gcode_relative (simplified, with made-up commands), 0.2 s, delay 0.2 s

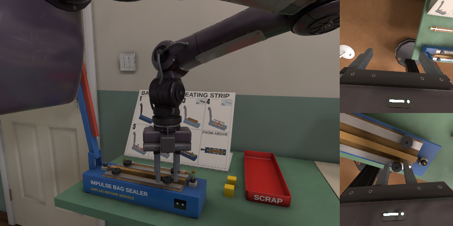R 331 -174 90, 0 0 -100, 39 -92 0, 32. L 494 289 347, 0 0 -100, 0 -100 0, 110. Base. Camera -130 -349 341, 92 33 -18, 34 -94 0

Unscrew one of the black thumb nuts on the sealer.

T1 G91 G1 X0.2 Y0.4 Z0.3 A0.0 B0.0 C-0.1 S32.2
